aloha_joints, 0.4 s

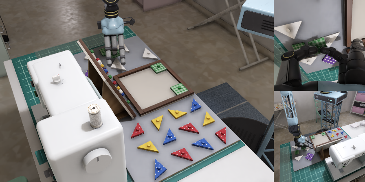R joints 4 67 23 95 -40 28 -89, 709 167 81, -4 6 -100, -66 75 7, 6, tips 0 -17 158, 30 111 168, 0 12 160, -30 111 168. Torso joints 671. Camera 7 1019 863, 41 -60 -69, -84 -55 -2
[0.076, 1.166, 0.409, 1.654, -0.707, 0.493, -1.545, 0.04, 0.000, -0.017, 0.158, 0.030, 0.111, 0.168, 0.000, 0.012, 0.160, -0.030, 0.111, 0.168, 0.671]

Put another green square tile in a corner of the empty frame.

[-0.055, 1.066, 0.273, 1.939, -0.750, 0.257, -1.355, 0.00, 0.000, -0.015, 0.157, 0.030, 0.116, 0.164, 0.000, 0.008, 0.159, -0.030, 0.116, 0.164, 0.671]
